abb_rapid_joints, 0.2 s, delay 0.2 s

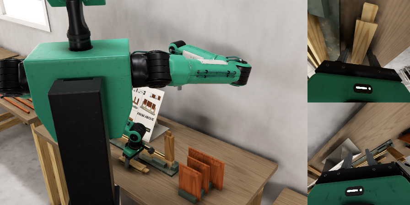R joints 55 65 -57 107 -103 95 -69, 535 -402 1100, -1 0 -100, -96 -27 1, 42. L joints 54 -11 -120 84 49 -83 -19, 303 -131 795, 17 19 -97, -74 68 0, 58. Torso joints 821. Base. Camera -946 -172 1775, 89 -6 -46, -8 -100 -3
T_ROB_R: MoveAbsJ [55.3,65.4,-57.2,107.1,-102.8,94.7,-68.8], vmax, fine, tool0;
T_ROB_R: g_MoveTo 41.8;
T_ROB_L: MoveAbsJ [53.5,-11.4,-119.9,84.0,48.6,-83.1,-19.2], vmax, fine, tool0;
T_ROB_L: g_MoveTo 57.6;
Set_torso [820.5];
Set_base [0.0,0.0,0.0];

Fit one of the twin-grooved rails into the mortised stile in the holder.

T_ROB_L: MoveAbsJ [53.6,-11.4,-119.9,84.0,48.7,-83.1,-19.2], vmax, fine, tool0;
T_ROB_L: g_MoveTo 22.1;
Set_base [0.2,0.0,0.0];
